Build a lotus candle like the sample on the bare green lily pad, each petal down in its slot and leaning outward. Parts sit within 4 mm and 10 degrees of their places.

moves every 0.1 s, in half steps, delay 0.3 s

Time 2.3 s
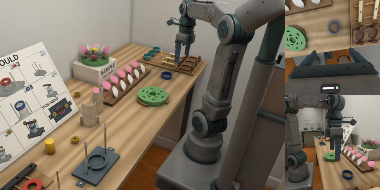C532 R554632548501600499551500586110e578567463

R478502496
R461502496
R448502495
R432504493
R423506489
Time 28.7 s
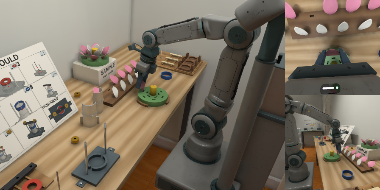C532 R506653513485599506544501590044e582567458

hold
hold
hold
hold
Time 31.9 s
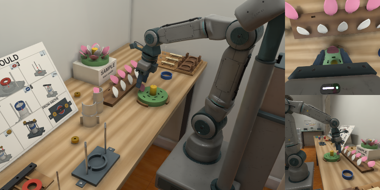C532 R506648513483598506544502590051e584567456

R408498477498500495500
R407502474498500495500
R409504475498500495500
R408506473498500495503
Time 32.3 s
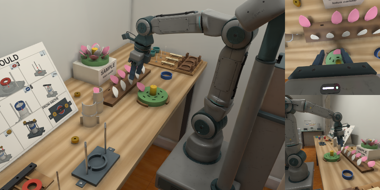C532 R494640510486599505544501590054e575567462

R409504475
R411506476499500497500
R423518478499500497500
R441536481500500496500
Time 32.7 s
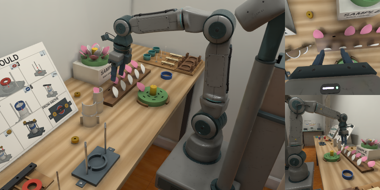C532 R475641504491600504544501590057e560568472

R468546490499500497500
R489548496
R500538500
R500526500
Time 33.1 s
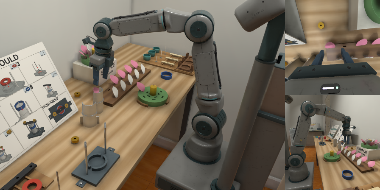C532 R460646500494600503545500589057e548571478

R500512500
hold
hold
R500500500
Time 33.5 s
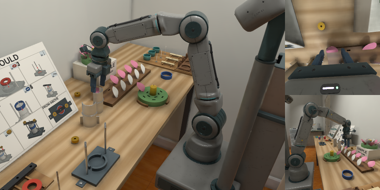C532 R460653500494600503545500590057e547572479

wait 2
R500504500
R498508499500500500497
R496512499
R497516497
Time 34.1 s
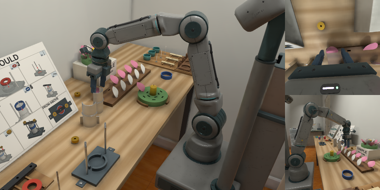C532 R460654500493600503545501590057e547572479

R499518497
R498518499
R496514499
R498510499500500500497
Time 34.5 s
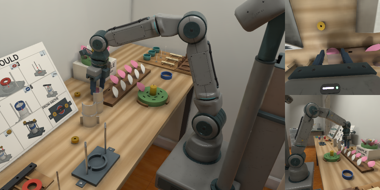C532 R459657500493600503545501590054e546572479

hold
hold
R500500500
hold
